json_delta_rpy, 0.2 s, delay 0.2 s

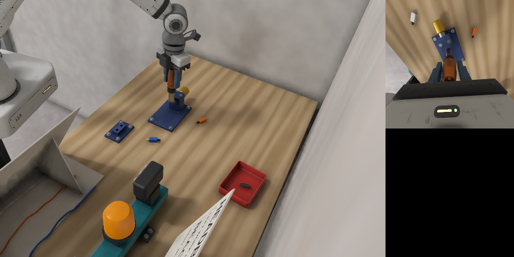R 599 213 155, 0 0 -100, 88 -48 0, 38. Base. Camera 873 -671 852, -15 70 -70, 96 28 8

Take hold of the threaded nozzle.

{"arm": {"position": {"x": 0.3, "y": -0.1, "z": 0.5}, "rotation": {"roll": 0.0, "pitch": 0.0, "yaw": 12.5}}}
